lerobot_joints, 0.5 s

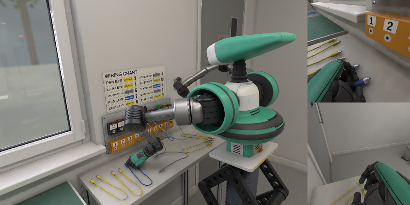R joints 124 24 -124 106 -83 109 25, 448 -198 282, 44 -30 -85, -57 -82 0, 10, tips 17 29 106, 17 65 108, 6 43 74, -10 40 66, -21 39 59. L joints 86 39 -131 99 -154 72 0, 510 256 -3, 51 -14 -85, -26 -96 0, 3, tips 17 -36 106, 18 -65 108, 6 -43 74, -10 -40 67, -21 -39 60. Torso joints 318. Base. Camera -371 810 666, 74 -61 -27, -65 -76 -5
{"right_j1.pos": 124.3, "right_j2.pos": 23.5, "right_j3.pos": -124.3, "right_j4.pos": 105.8, "right_j5.pos": -83.3, "right_j6.pos": 108.7, "right_j7.pos": 24.7, "right_grip.pos": 11, "right_thumb_x.pos": 17.2, "right_thumb_y.pos": 29.0, "right_thumb_z.pos": 106.2, "right_index_x.pos": 17.4, "right_index_y.pos": 65.3, "right_index_z.pos": 107.8, "right_middle_x.pos": 6.3, "right_middle_y.pos": 43.5, "right_middle_z.pos": 74.2, "right_ring_x.pos": -10.0, "right_ring_y.pos": 40.0, "right_ring_z.pos": 66.1, "right_little_x.pos": -20.9, "right_little_y.pos": 39.5, "right_little_z.pos": 59.1, "left_j1.pos": 85.7, "left_j2.pos": 39.5, "left_j3.pos": -131.5, "left_j4.pos": 99.0, "left_j5.pos": -154.1, "left_j6.pos": 72.3, "left_j7.pos": 0.2, "left_grip.pos": 3, "left_thumb_x.pos": 17.5, "left_thumb_y.pos": -36.2, "left_thumb_z.pos": 106.2, "left_index_x.pos": 17.8, "left_index_y.pos": -64.5, "left_index_z.pos": 107.8, "left_middle_x.pos": 6.4, "left_middle_y.pos": -43.4, "left_middle_z.pos": 74.2, "left_ring_x.pos": -9.7, "left_ring_y.pos": -40.3, "left_ring_z.pos": 66.5, "left_little_x.pos": -21.3, "left_little_y.pos": -38.8, "left_little_z.pos": 59.6, "t1.pos": 317.8, "forward.pos": 0.0, "left.pos": 0.0, "turn_left.pos": 0.0}

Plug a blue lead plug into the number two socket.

{"right_j1.pos": 124.3, "right_j2.pos": 23.5, "right_j3.pos": -124.3, "right_j4.pos": 105.8, "right_j5.pos": -83.3, "right_j6.pos": 108.7, "right_j7.pos": 24.7, "right_grip.pos": 11, "right_thumb_x.pos": 17.2, "right_thumb_y.pos": 28.6, "right_thumb_z.pos": 106.5, "right_index_x.pos": 17.1, "right_index_y.pos": 65.7, "right_index_z.pos": 107.7, "right_middle_x.pos": 6.2, "right_middle_y.pos": 43.6, "right_middle_z.pos": 73.7, "right_ring_x.pos": -10.1, "right_ring_y.pos": 40.0, "right_ring_z.pos": 65.7, "right_little_x.pos": -21.4, "right_little_y.pos": 39.5, "right_little_z.pos": 58.7, "left_j1.pos": 85.6, "left_j2.pos": 39.4, "left_j3.pos": -131.5, "left_j4.pos": 98.9, "left_j5.pos": -154.2, "left_j6.pos": 72.3, "left_j7.pos": 0.2, "left_grip.pos": 2, "left_thumb_x.pos": 17.4, "left_thumb_y.pos": -36.2, "left_thumb_z.pos": 104.7, "left_index_x.pos": 17.9, "left_index_y.pos": -60.4, "left_index_z.pos": 106.4, "left_middle_x.pos": 6.4, "left_middle_y.pos": -43.3, "left_middle_z.pos": 69.3, "left_ring_x.pos": -9.7, "left_ring_y.pos": -40.2, "left_ring_z.pos": 61.5, "left_little_x.pos": -20.8, "left_little_y.pos": -38.8, "left_little_z.pos": 56.5, "t1.pos": 317.8, "forward.pos": 0.0, "left.pos": 0.0, "turn_left.pos": 0.0}
